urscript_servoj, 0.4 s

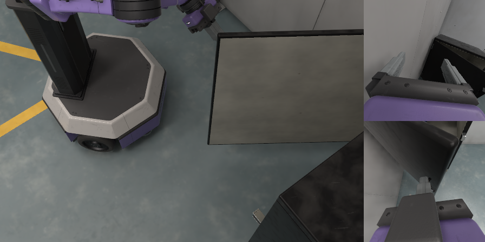R joints 122 21 43 126 25 97 -70, 491 -166 860, 68 -38 -63, -49 -87 1, 0. L joints 116 98 65 119 101 7 -12, 577 357 1066, 91 -40 -8, -39 -92 9, 94. Torso joints 675. Camera 508 -902 1959, -8 40 -91, 99 15 -2
servoj([2.1282, 0.3632, 0.7488, 2.2024, 0.4421, 1.6891, -1.2212]) # right
rq_move(255) # right
servoj([2.0165, 1.7034, 1.1280, 2.0733, 1.7657, 0.1220, -0.2132]) # left
rq_move(0) # left
set_torso([0.675])

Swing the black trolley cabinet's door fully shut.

servoj([2.1252, 0.3764, 0.7462, 2.2010, 0.4382, 1.6771, -1.2204]) # right
servoj([2.0167, 1.7033, 1.1276, 2.0727, 1.7669, 0.1219, -0.2143]) # left
